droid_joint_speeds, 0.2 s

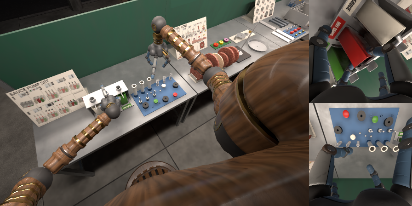R joints 52 54 -65 86 50 -107 -28, 736 -410 1086, 0 0 -100, 68 73 0, 70, tips 0 -45 179, 145 0 159, 0 44 178, -146 0 157. L joints 38 38 -103 99 -10 -73 -13, 715 11 931, 75 2 -66, -3 100 0, 51, tips 0 35 177, 115 0 177, -1 -36 177, -116 0 177. Torso joints 543. Base. Camera 98 -35 1771, 45 -25 -86, -48 -88 0

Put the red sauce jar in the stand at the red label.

[0.00, 0.00, 0.00, 0.00, 0.00, 0.00, 0.00, 0.64, 0.000, 0.000, 0.000, 0.000, 0.000, 0.000, 0.000, 0.000, 0.000, 0.000, 0.000, 0.000, -0.02, 0.01, 0.04, -0.03, 0.02, 0.02, -0.01, 0.81, 0.000, 0.000, 0.000, 0.000, 0.000, 0.000, 0.000, 0.000, 0.000, 0.000, 0.000, 0.000, 0.000, 0.000, 0.000, 0.00]
